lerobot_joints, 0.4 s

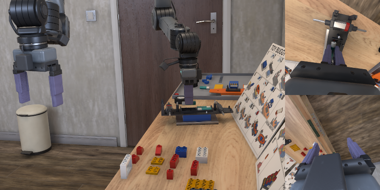R joints 2 8 34 99 18 -106 18, 359 -524 984, 0 0 -100, -94 -34 0, 94. L joints -6 4 -33 92 4 -85 75, 328 58 843, 0 0 -100, -71 70 0, 13. Torso joints 614. Base. Camera 1164 -918 1207, -72 65 -25, 68 73 -5
{"right_j1.pos": 2.2, "right_j2.pos": 7.6, "right_j3.pos": 34.1, "right_j4.pos": 99.5, "right_j5.pos": 18.3, "right_j6.pos": -106.4, "right_j7.pos": 17.9, "right_grip.pos": 100, "left_j1.pos": -6.3, "left_j2.pos": 3.7, "left_j3.pos": -33.4, "left_j4.pos": 91.8, "left_j5.pos": 4.3, "left_j6.pos": -84.6, "left_j7.pos": 74.8, "left_grip.pos": 14, "t1.pos": 614.1, "forward.pos": 0.0, "left.pos": 0.0, "turn_left.pos": 0.0}

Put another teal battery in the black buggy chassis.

{"right_j1.pos": 2.2, "right_j2.pos": 7.6, "right_j3.pos": 34.1, "right_j4.pos": 99.5, "right_j5.pos": 18.3, "right_j6.pos": -106.4, "right_j7.pos": 17.9, "right_grip.pos": 100, "left_j1.pos": -6.5, "left_j2.pos": 3.6, "left_j3.pos": -32.6, "left_j4.pos": 90.7, "left_j5.pos": 3.8, "left_j6.pos": -83.4, "left_j7.pos": 74.0, "left_grip.pos": 6, "t1.pos": 614.1, "forward.pos": 0.1, "left.pos": -0.1, "turn_left.pos": 0.0}
